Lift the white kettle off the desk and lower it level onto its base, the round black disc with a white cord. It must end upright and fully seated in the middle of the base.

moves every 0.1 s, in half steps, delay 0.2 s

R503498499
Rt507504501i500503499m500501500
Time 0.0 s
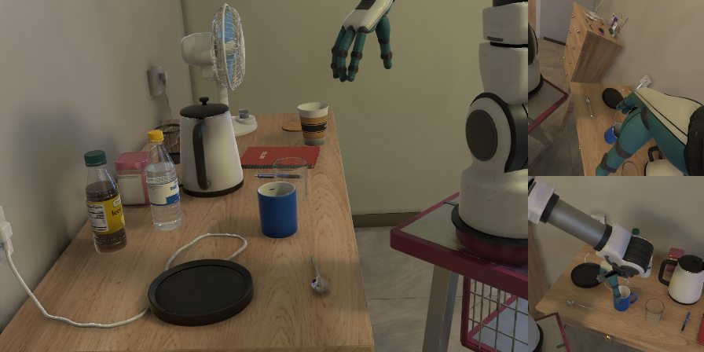C521 R546556532500600500426500433096t515488623i521606624m504606625r487607622e586461472

Rt537527501i501509496m500509499r500504499
R504496501t557557487i503525486m500522495r499513495
Rt548581466i505530479m500538483r497528485
Rt508585454i504527478m500534480r496530480
Rt485558465m501520484r496520485
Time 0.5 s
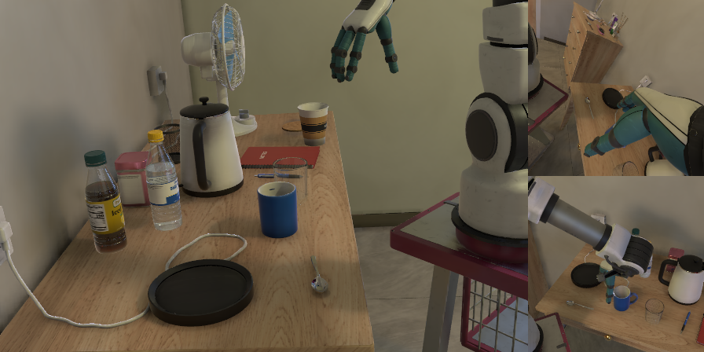C521 R546556532500600500426500433088t554514623i522616620m504618624r487612620e586461472

Rt480528484i501505495m501508492r498509492
Rt490508497i500498501m500502497
Ri499481511m500490508r500496503
Rt501498502i498459511m500464517r502476513
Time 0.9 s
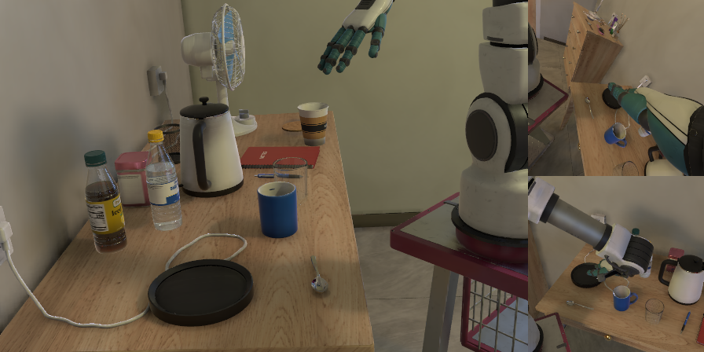C521 R546556532500600500426500433032t563599577i526640601m505652603r483643600e586461472

Rt501497502i498450500m500445511r503453513
Rt502497502i498464491m500449498r503450503
Rt504496502i499484492m500471492r502465494
hold
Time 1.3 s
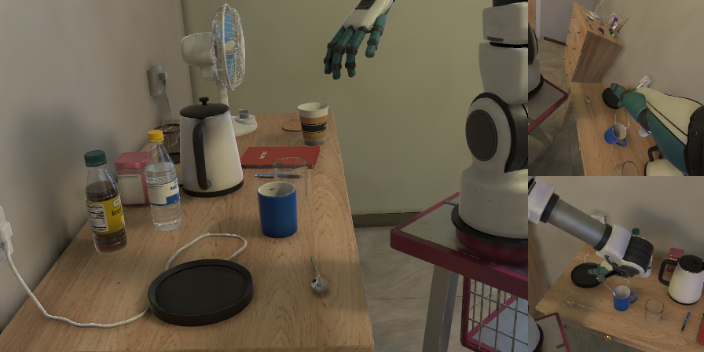C521 R546556532500600500426500433000t561599578i524597613m504614619r485615614e586461472

Ri500499499m500497498r500494496
Rr500497498
R502498501
R499500504500504500500
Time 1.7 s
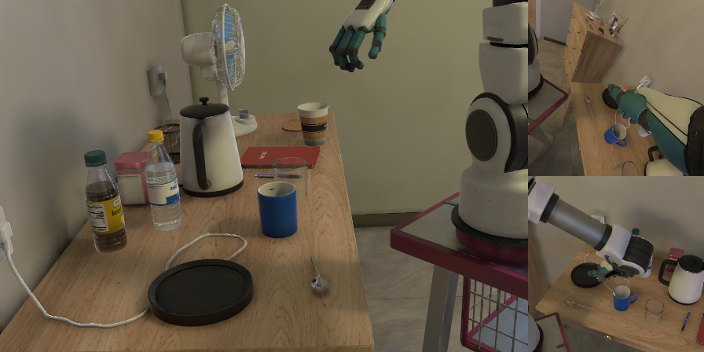C521 R546556532500600500426500433000t564595580i523581605m505585611r487580607e586461472

R491504510501510498500
R482508517503518497500
R471512525504524495500
R461514532504532493500
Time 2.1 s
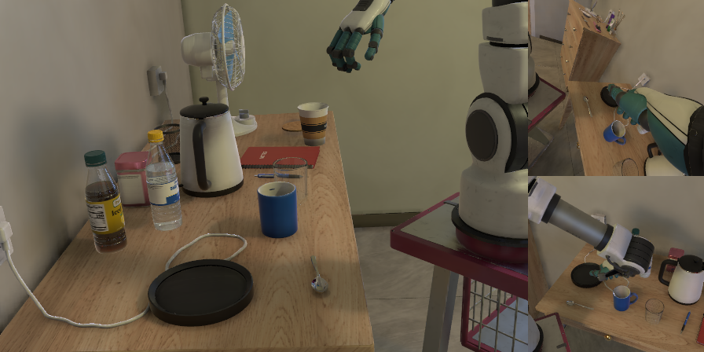C521 R544557533501600500423501437000t565595580i523581605m505585611r487579606e586462472

R452518539504538493500
R444518543504546495500
R434520549505554497500
R427520553504560499500
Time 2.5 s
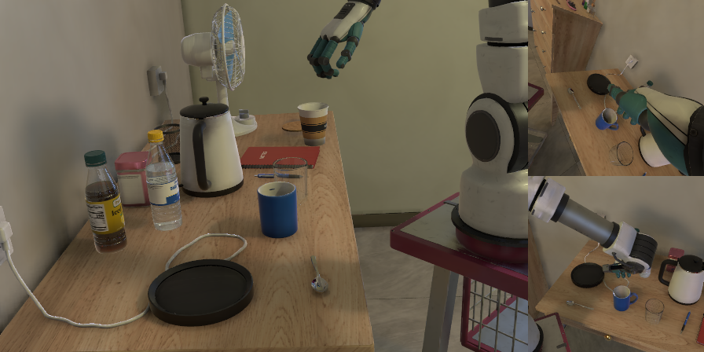C521 R536561540507600502410507457000t565595580i523581605m504585611r487579606e584462476

R419518556503566503500
R412518558502572507500
R408516559500578513500
R404512560499582516500
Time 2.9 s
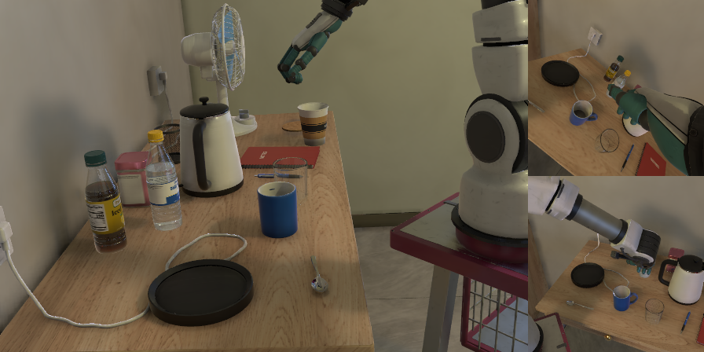C521 R520566552508600500400508500000t565595580i523581605m504585611r487578606e580463481

R401508561499586523500
R402504559499588529500
R406500559499590535500
R412496554500588540500
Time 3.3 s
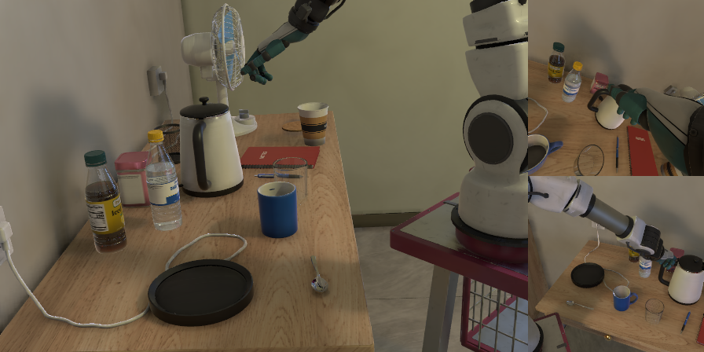C521 R499569564495600496417498556000t565595580i523581605m504585611r487578606e572466486

R419494550501586544500e452518520
R426488544503586551500e450520520
R434480538506580554500e447522515
R445478529509578557500e443524509
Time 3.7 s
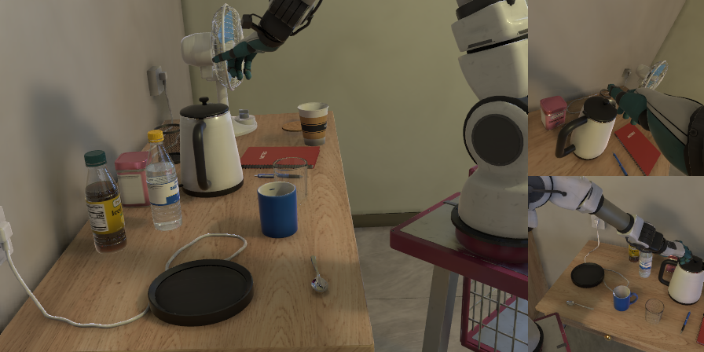C521 R480569575467594507468482593000t565595580i523581605m504585611r487578606e562469490

R459478518511572558500e442524505
R468476507516564557500e441524500
R477472499518558556500e442526497
R485470489520554557500
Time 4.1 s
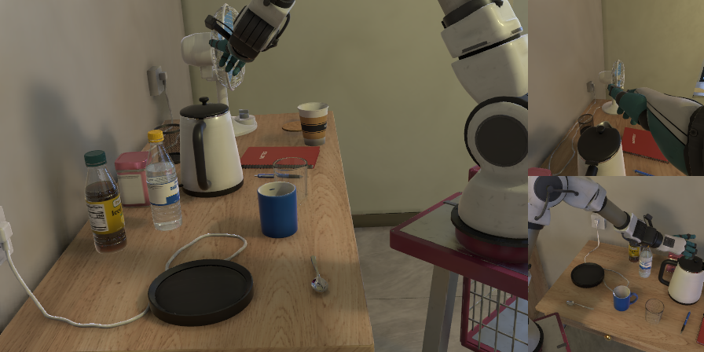C521 R468564582444575536528476593000t565595580i523581605m504585611r487578606e551473492

R493472481523546553500
R498472474524540550500
R501472469524534545500
R504472466523530541500
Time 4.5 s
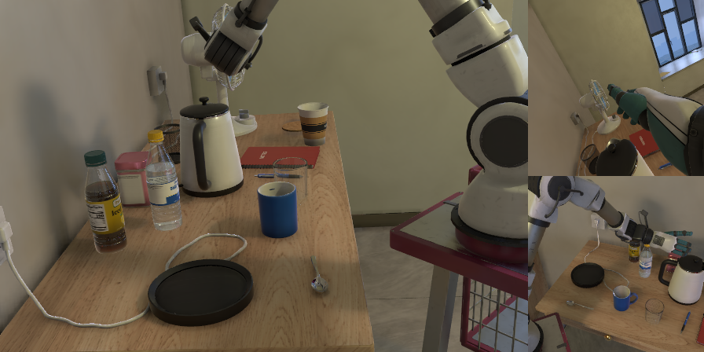C521 R465558581439544566567483573000t565595580i523581605m504585611r487578606e541478490

R506476466522524536500
R506480466521520532500
R507482471518516524500
R507486477513510519500
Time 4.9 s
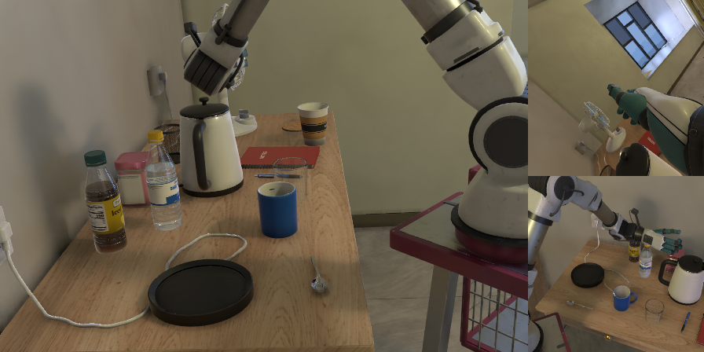C521 R466552574446515583583494556000t565595580i523581605m504585611r487578606e533482488

R505486483510508514500
R505492491508504509500
hold
R503496499
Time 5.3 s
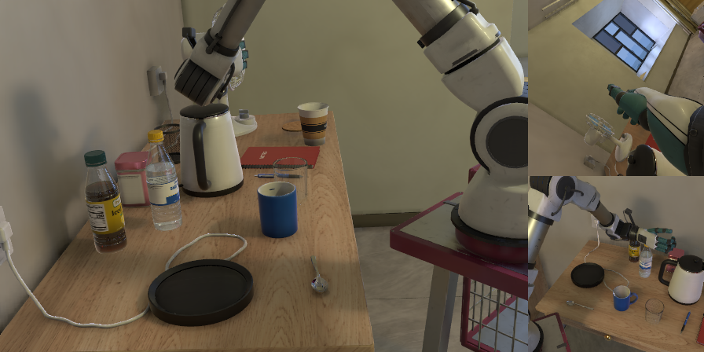C521 R466549570451501587587499549000t565595580i523581605m504585611r487578606e529484486

R503496499
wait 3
R504496499
R506494500
hold
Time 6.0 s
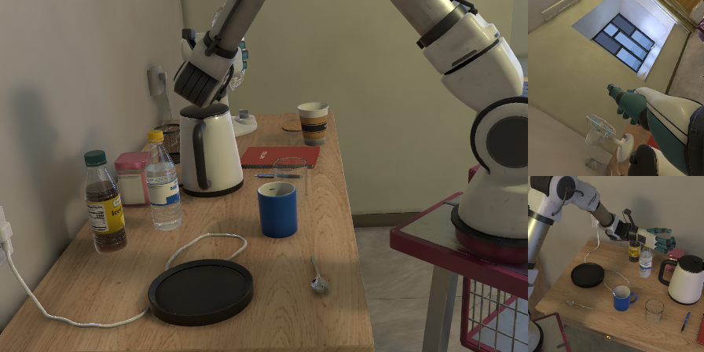C521 R466549570451500587587500549000t565595580i523581605m504585611r487578606e528484486

hold
hold
Rt507494499i500494503m499494504r499494503
Rt505495498i501494503
Rt512490499i501494503m499494503r499494503
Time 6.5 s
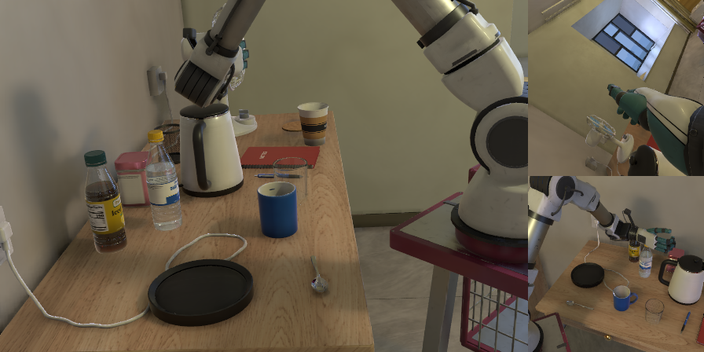C521 R467549570451500587587500549000t565595580i523581605m504585611r487578606e529484486

Rt529474499i500494503m500493503r500494503
Rt528473499i499494503m500493503r500494503
Rt525470496i499494502m500493503r501494502
Rt517473494i499494502m500493502r501494502
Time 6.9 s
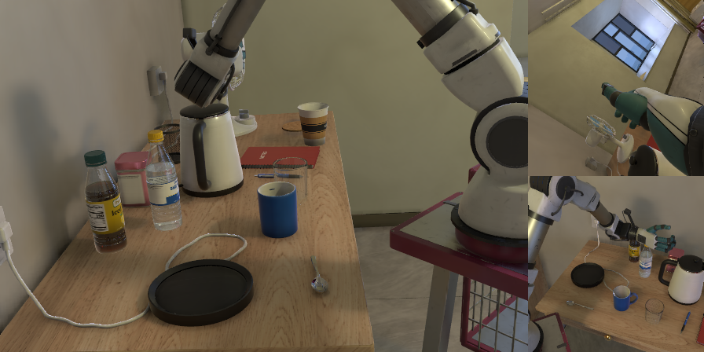C521 R467549570451500587587500549000t581582579i524573609m503577616r485571610e529484486

Rt514472492i500494502m500493502r501494502
Rt511473491i500494502m500493502r501493502
Rt508473490i499493501m501492501r501493501
Rt505473489i499493501m501491499r501493501
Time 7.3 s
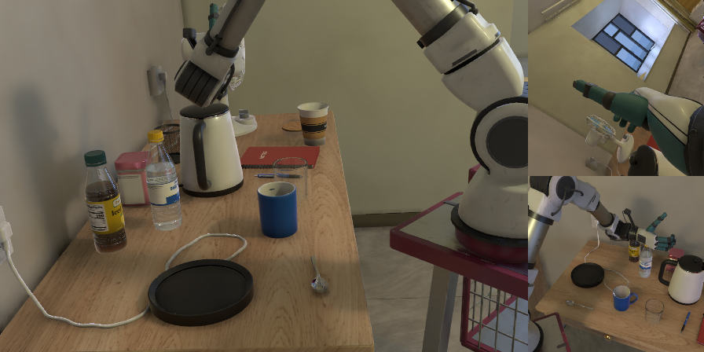C521 R467549570451500587587500549006t609545573i523565612m503567619r486563614e529484486

Rt503474489i499493501m501490498r501492499
Ri499493501m500490497r501491498
R503500499i499493500m500490496r501491497
R503506499i500493500m500490496r501491496
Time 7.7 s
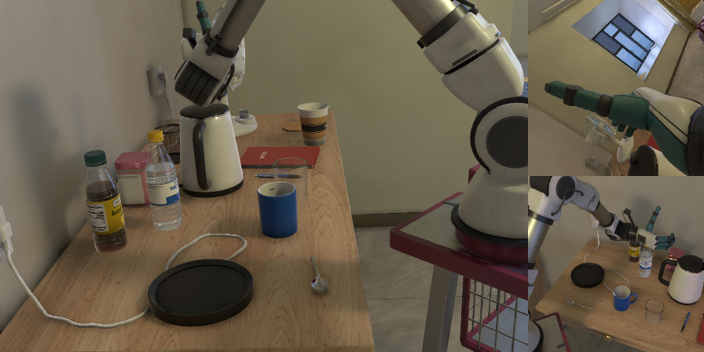C521 R467549570451500587587500549030t618511560i522557614m504556619r488554615e529484486

R502518501i500493500m501493497
R499528502i499493500
R499536504i499493499m500499499
R499542504i499495500
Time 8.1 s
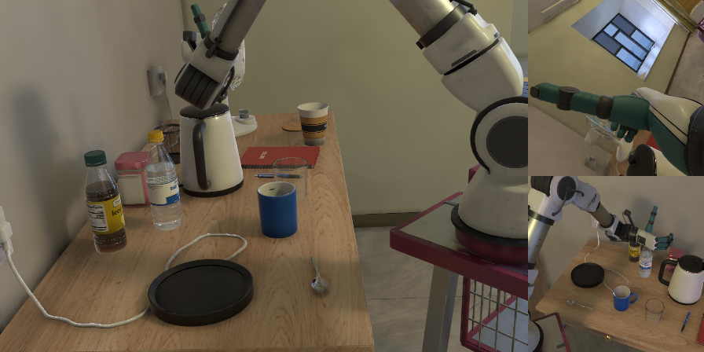C521 R467551570451500587587500549029t618502556i521548615m505544615r489543611e528485486

R501550504i500498501
R501554504500498500500
R501560503e469536520
R502564501e468540521
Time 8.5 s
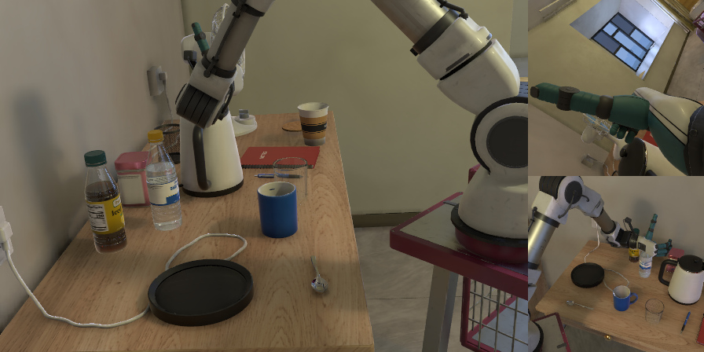C521 R466560571451500587587500549025t618502556i520541615m505543614r489542610e522490488

R501566503
R499566502499498502500
R497566503
R497566501
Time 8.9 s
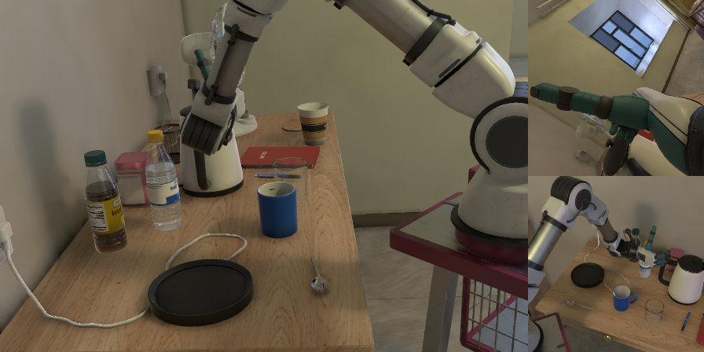C521 R465574571450500587587500550025t618502556i520541616m505543614r489542610e515498492

R499562502
R499558502500498500500
R499554502e476544516
R500548500e481542515
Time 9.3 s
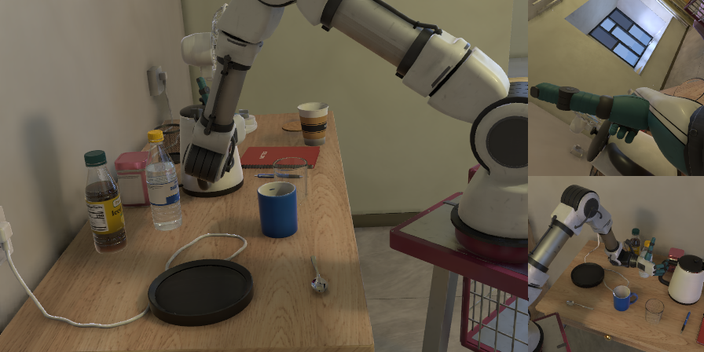C521 R464588571449500586586500551025t618502556i520541616m505543614r489542610e508508494

R500538500
R500532500
R501522503
R501512503498498499500
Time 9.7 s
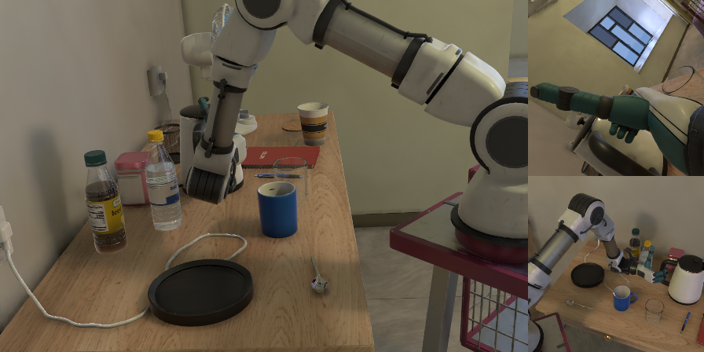C521 R464598572449500586586500551025t618502556i520541616m505543614r489542610e504516497

hold
R502498501500500500500
hold
hold
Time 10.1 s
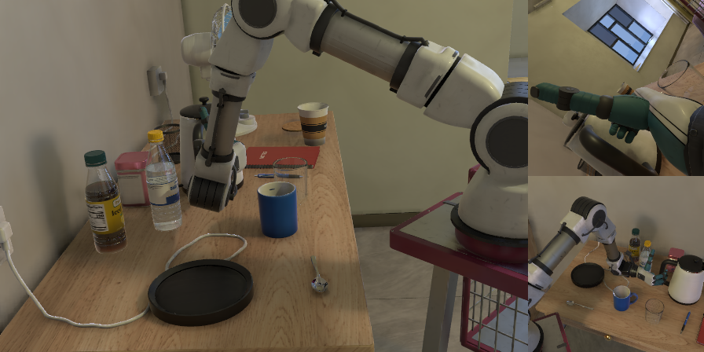C521 R463602572448500585585500552025t618502556i520541616m505543614r489542610e502519497

R502496501500498500500
R499496502
R494496505500496500500
R491496508500494500500
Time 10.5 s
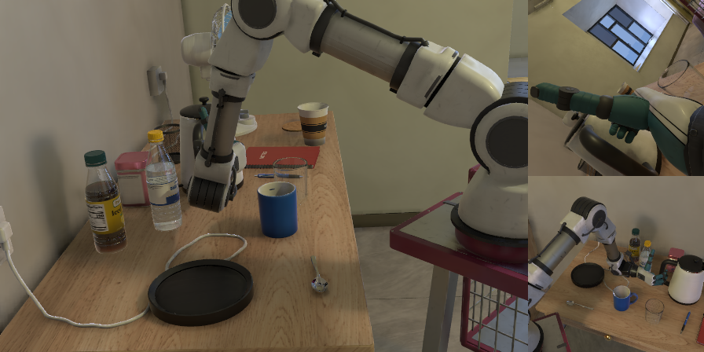C521 R463602572448500585585500552025t618502556i520541616m505543614r489542610e502519497

R488494511500492500500
R484494512500492500500
R480496510500490500500
R479496508500486500500
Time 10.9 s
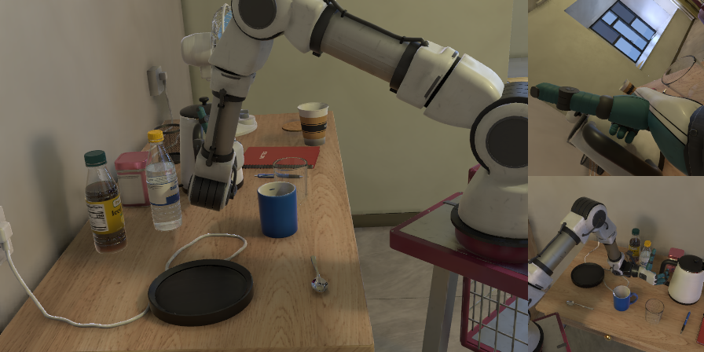C521 R461602574445500583583500555025t618502556i520541616m505543614r489542610e502519498

R477496505500484500500
R474496502499484502500
R474496502499484502500
R475494500500484500500
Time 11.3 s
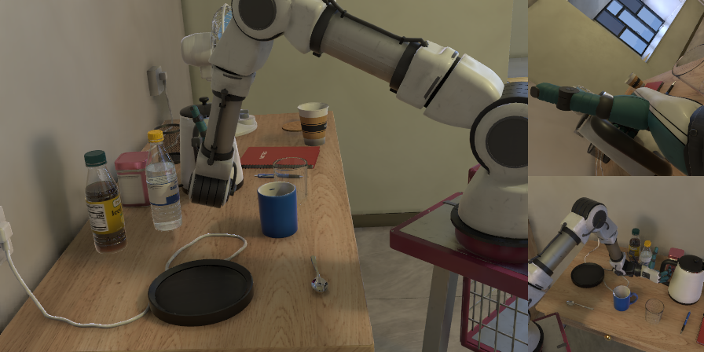C521 R456602575437500578578500563025t618502556i520541616m505543614r489542610e502520498

R477494499500484500500
R478494497500486500500
R480496498500488500500
R482496498500488500500
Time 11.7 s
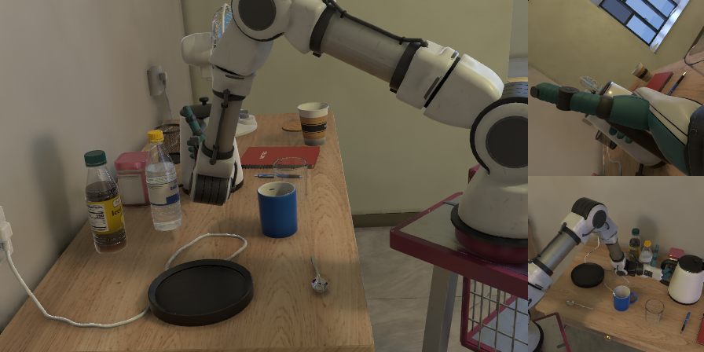C521 R449602575429500571571500571025t618502556i520541616m505543614r489542610e502520498

R485496500500490500500
R489494501500492500500
R494496500
R498498499500496500500
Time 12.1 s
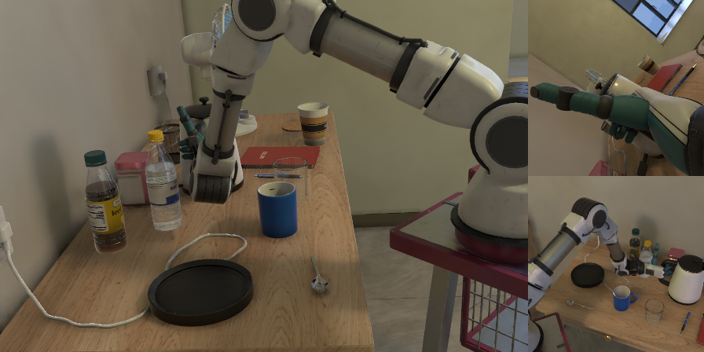C521 R445602575424500565565500576025t618502556i520541616m505543614r489542610e502520498

hold
hold
hold
Ri499495495m501490490r502490491
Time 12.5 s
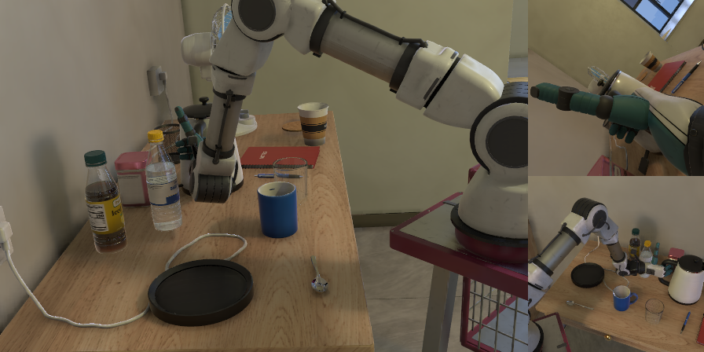C521 R444602575422500562562500578025t618502556i520541616m505543614r489542610e502520498

Ri499493494
Ri499494494m500490490r501491490
Ri500496495m500492489r501492489
Ri500498496m500493490r501492489
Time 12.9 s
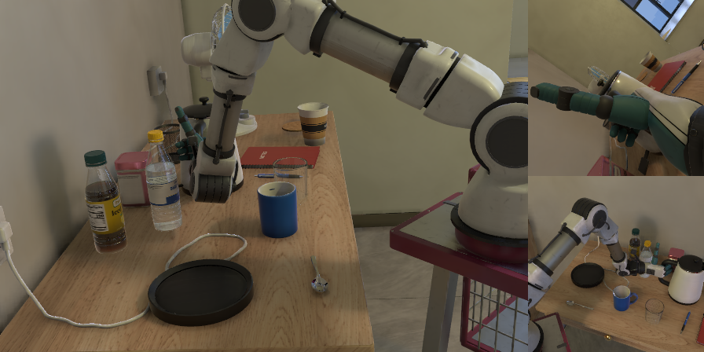C521 R444602575422500562562500578017t618502556i519535611m506534605r491533602e502520498

Ri500498496m500496492r501493489
Ri500498496m500499494r500497492
Ri500498496m500500495r500499494
Ri500499496m500500495r500500495
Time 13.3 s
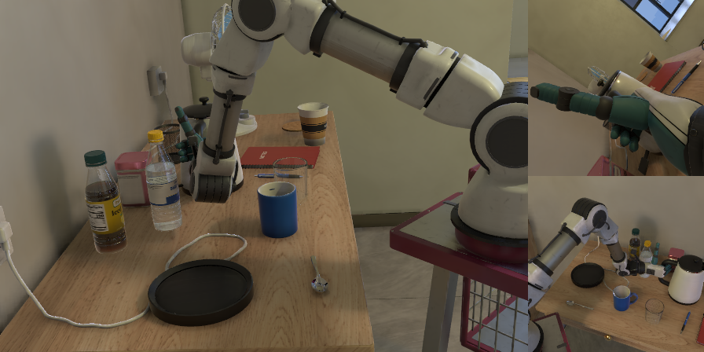C521 R444602575422500562562500578012t618502556i519532605m506526593r492523588e502520498

Ri500499496m500501495r500500495
Ri499499496m500501495r500501496
Ri499499496m500501496r500501496
Ri500500496m500501496r500501496
